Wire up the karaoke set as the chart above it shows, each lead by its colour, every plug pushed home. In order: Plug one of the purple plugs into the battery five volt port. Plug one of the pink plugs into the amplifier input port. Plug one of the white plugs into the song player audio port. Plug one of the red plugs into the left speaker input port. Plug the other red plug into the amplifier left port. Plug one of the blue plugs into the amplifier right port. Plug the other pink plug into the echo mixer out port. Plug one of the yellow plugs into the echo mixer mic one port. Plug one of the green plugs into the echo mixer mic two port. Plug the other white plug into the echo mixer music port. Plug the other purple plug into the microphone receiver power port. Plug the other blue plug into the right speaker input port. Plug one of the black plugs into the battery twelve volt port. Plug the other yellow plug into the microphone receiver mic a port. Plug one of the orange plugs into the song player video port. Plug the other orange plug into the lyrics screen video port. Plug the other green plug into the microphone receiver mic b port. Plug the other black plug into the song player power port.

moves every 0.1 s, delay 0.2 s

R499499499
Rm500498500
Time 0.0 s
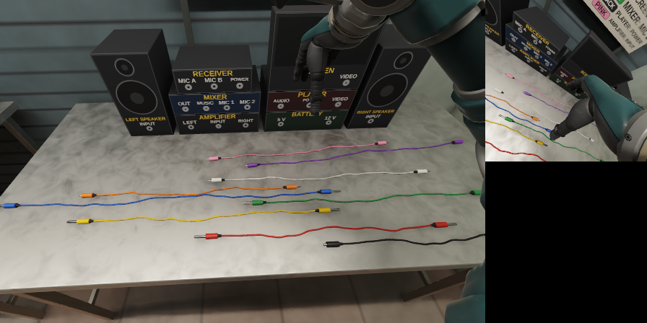C548 R534553344499600500495500600096t515488623i521606624m504606625r487607622l472604602e600552298

Ri498500500m500481499r500489501l500498501
Ri496500500m500456485r500458494l502476507
Ri495500500m502446462r502437467l506446496
Rm502461457r503451448l507440468
Ri498500500m502484470r502479458l505463455
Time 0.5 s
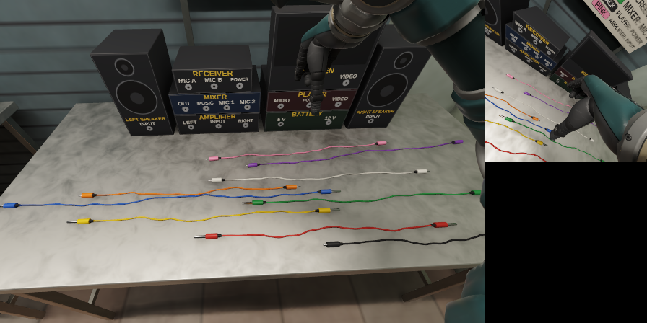C548 R534553344499600500495500600080t515488623i517606624m504560608r488560612l474575609e600552298

Rl501490466
Rm500499494
Rm500500496r500500498l500502495
R499498499r500500498l500501497
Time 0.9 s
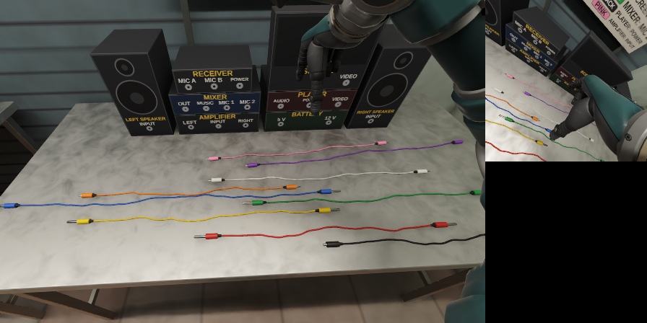C548 R534553344499600500495500600072t515488623i515605624m506544577r490539570l478538563e600552298

R499492498r500500498l501500498e501493499
R499484498r500500498e501484499
R498477499r500500498e501478499
R499473499e500477500
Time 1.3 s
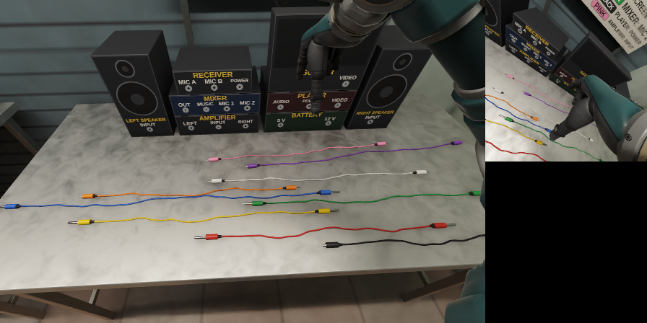C548 R534553344500600500495500600072t515488623i515606624m506544575r490539568l479539560e600552298

R499474499r500501499e500478500
R499478499e500480500
R499479499e502480499
R499478499e501479499
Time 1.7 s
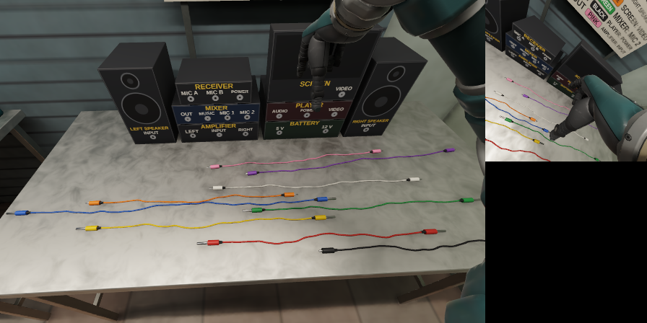C548 R534552344499600500495500600072t515488623i515606624m506544575r490540567l479539560e599551299

R499479498e501481499
R498483498e501484499
R499485499e501486499
R499488499e503487498
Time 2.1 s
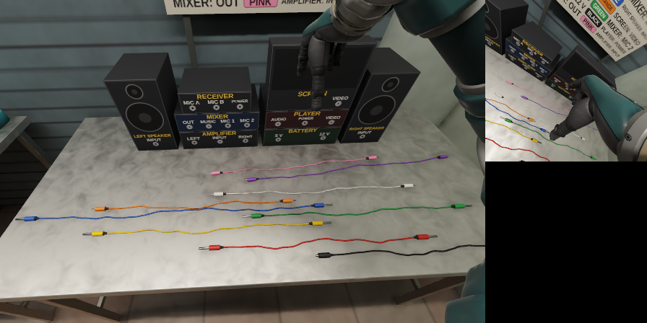C548 R534551344499600500495500600072t515488623i515606624m506544575r490540567l479539560e599551299

R499493499e504491497
Re503498498
hold
hold
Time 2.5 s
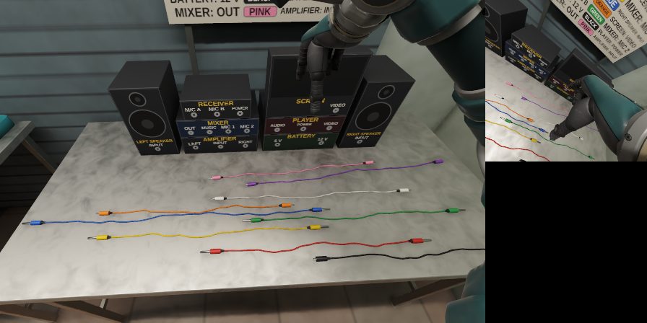C548 R535554344499600500495500600072t515488623i515606624m506544575r490540567l479539560e600552298

hold
R498499498
B502506494
B505517484
B508530473
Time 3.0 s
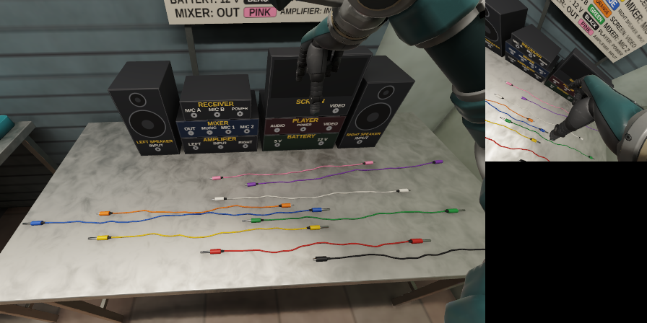C548 R534554344499600500495500600072t515488623i515606624m506544575r490540566l479539560e599552298

R495499499 B511541463
B514550455
B517556449
B519560445
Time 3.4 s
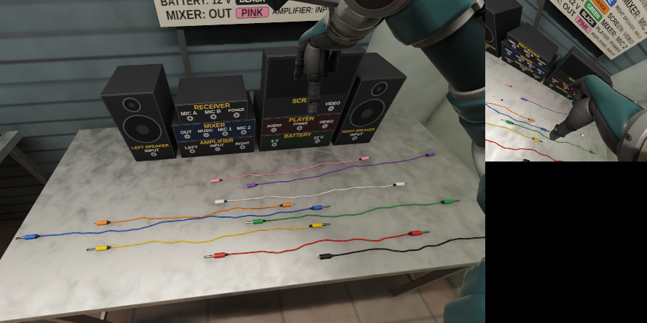C548 R533554344500600500495500600072t515488623i515606624m506544575r490540567l479539560e597552298

B519561443
B519560444
B517556448
B515550453
